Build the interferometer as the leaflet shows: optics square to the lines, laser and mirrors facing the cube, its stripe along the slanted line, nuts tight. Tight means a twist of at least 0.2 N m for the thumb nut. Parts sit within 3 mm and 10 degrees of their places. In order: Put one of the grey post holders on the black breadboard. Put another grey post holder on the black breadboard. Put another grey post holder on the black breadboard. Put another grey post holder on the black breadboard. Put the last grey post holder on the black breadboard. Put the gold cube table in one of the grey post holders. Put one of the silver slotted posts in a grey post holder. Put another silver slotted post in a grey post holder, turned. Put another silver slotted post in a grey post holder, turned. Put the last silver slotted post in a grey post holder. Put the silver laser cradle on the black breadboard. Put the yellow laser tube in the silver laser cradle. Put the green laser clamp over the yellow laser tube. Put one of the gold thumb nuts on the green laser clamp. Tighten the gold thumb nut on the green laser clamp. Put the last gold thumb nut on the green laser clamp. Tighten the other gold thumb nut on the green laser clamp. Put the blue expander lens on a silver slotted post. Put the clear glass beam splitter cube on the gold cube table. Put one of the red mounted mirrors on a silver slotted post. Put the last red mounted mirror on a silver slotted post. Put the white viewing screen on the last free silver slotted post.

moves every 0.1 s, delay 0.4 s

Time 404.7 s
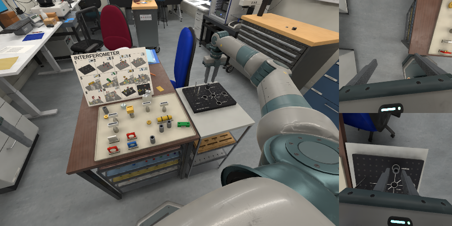C548 R566630437501600501598499521040e595569357 L364604296500600500587500550128e339557217

R467483458499505500500
R466491455499506500500
R463496454499506501500
R463498453499506501500e504499498
R462499452499505501500e501496500
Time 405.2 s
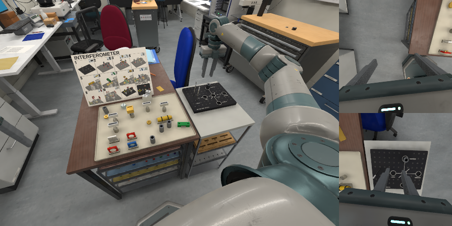C548 R556613426501600501599499515040e600565355 L364604296500600500587500550128e339557218

R463499452499505501500e498500501
R462502453499505501500e492504504
R462505454499505501500
R463509455499505500500
R463512455499504500500
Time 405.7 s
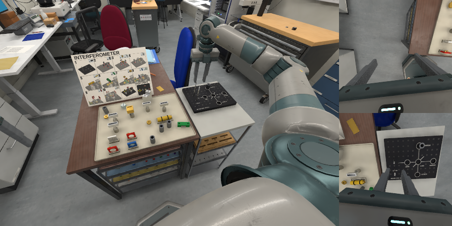C548 R539611405501600501600499506040e604564353 L364604296500600500587500550128e339557218

R463514455499503501500
R463515455499503501500e480506509
R463516455499503501500e479502510
R463516455499503500500
R464515456499503501500
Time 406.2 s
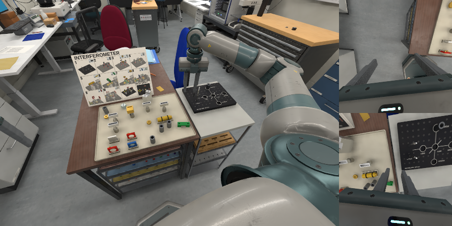C548 R525614388501600501600499499040e600567355 L364604296500600500587500550128e339557218

R465516457499503501500
R469518462
R474522468499502500500
R484526479
R492529488
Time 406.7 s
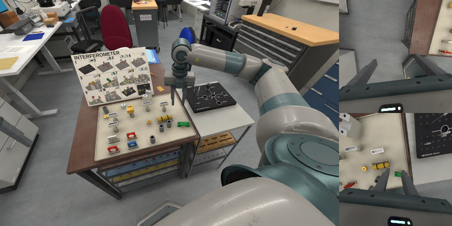C548 R509620369501600501600499494040e591570359 L364603296500600500587500550128e339557218

R498526495
R500521498
R501513500
hold
hold
